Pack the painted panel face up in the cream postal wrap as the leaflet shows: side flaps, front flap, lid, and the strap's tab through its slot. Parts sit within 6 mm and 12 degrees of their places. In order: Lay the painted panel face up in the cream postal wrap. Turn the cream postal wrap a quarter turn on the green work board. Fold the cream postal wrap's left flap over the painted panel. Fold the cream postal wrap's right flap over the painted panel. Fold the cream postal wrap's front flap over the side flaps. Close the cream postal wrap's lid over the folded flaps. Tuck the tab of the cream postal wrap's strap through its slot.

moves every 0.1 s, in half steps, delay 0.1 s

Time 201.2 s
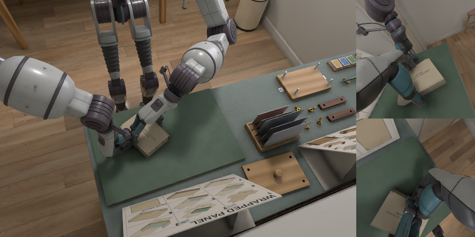C560 R471720351551575543447567448000t529554600i526559653m509555593e360607367 L488717365487598487571518568110t521507653i530377654m506376654e567701483

R493498490i501495498 L500512500504500498500i500500501m498503502
R487498486i501493497 L500510500504498498500
R485500483i501492497e493492503 L500510500504498498500
R485502483i501493497 L500510500e491504500
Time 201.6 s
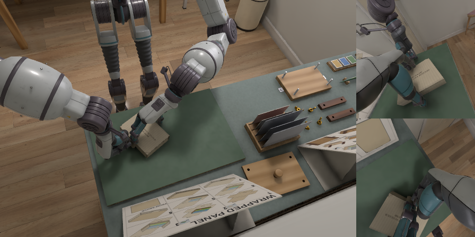C560 R469720348551574543447567448000t529554600i527553650m509555593e359606368 L488718365486598485571520568110t521507653i530377655m505376655e567701484

R486500485i499503502 Lm498503500
R488502488t501501500i499507503
R491502491i499507503 Lm499504500
Ri500502501 Li500500499m499504500
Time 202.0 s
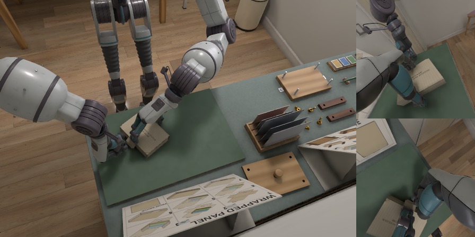C560 R466719346551574543447567448000t530554600i526559653m509555593e357605368 L488718365486598486571520568110t521507653i530377655m505376655e566701484

hold
Li501500499m499504500
hold
Lm499505500
R500504500498500501500 L499508498
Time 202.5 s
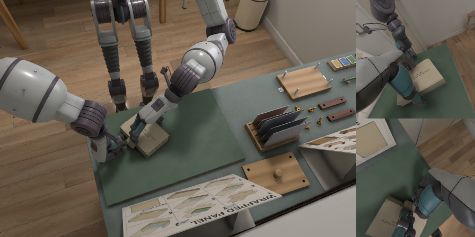C560 R466719345551574543447567448000t530555600i526560654m509555593e357605368 L488718365486598486571520568110t521507653i530377654m505376654e566701484

R500506500497500504500 Li500500501m500505501
R500508500497500504500 L499508498
R503510501497500504500 L499506498
R503510501 L499506498
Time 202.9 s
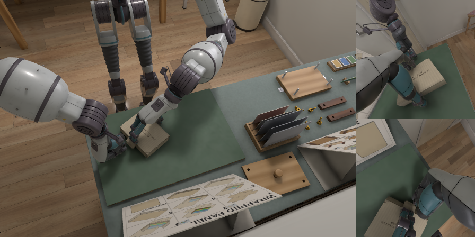C560 R466721346549576542446564446000t530555600i526560654m509555593e358605368 L488718364486598486571520568109t521507653i530377655m506378654e566701483

R503508501 L499502498
L499500498i499500500
R501504502 L499500498
L500500500
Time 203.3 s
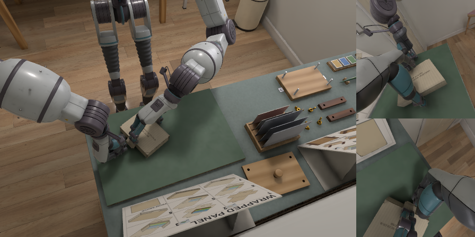C560 R467722346549577542445564446000t530555600i526560654m509555593e359606367 L487717364486598487571519568109t521507653i530377655m506379655e565701482

Lm499501500
hold
Lm499500500
Lm500499500
hold
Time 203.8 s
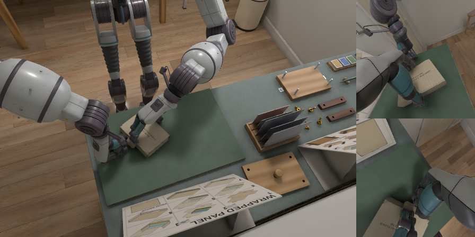C560 R467722346549577542445564446000t530555600i526560654m509555593e359606367 L488717364487598487571518568109t521507653i529377655m506379655e565701482

Lm500498500
hold
Lm500497500
L498500501
hold
Lm500498499
hold
